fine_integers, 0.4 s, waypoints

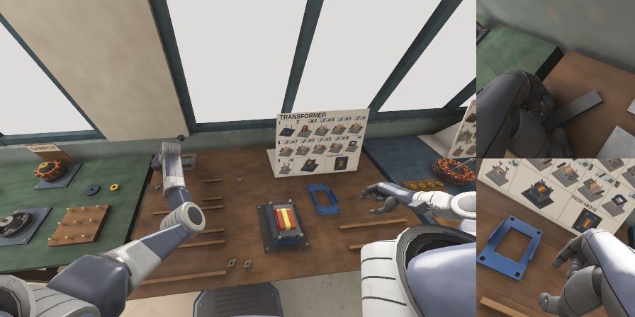R 307 -499 917, 1 19 -98, 100 -1 1, 24, tips 15 20 124, 15 74 125, 6 44 74, -10 41 66, -21 39 59. L 648 299 797, 10 -3 -99, -44 -90 -2, 17, tips 17 -25 107, 17 -69 108, 6 -43 74, -10 -40 66, -21 -39 59. Base. Camera 110 -10 1454, 65 -7 -76, -10 -99 0
30678,-49943,91682,-21346,-21137,-2130,2360,1511,2004,12419,1537,7366,12489,610,4363,7416,-969,4058,6559,-2104,3869,5919,64826,29886,79743,30501,-7037,1688,1659,1742,-2470,10678,1727,-6928,10794,620,-4331,7438,-977,-4043,6637,-2071,-3881,5944,0,0,0

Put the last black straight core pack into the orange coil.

30667,-49946,91684,-21347,-21138,-2128,2360,1569,1999,12420,1525,7370,12485,604,4364,7428,-971,4062,6565,-2084,3863,5918,64853,29893,79470,30501,-7039,1702,1648,1696,-2531,10605,1727,-6942,10800,559,-4334,7394,-984,-4067,6630,-2099,-3917,5943,-4,2,0
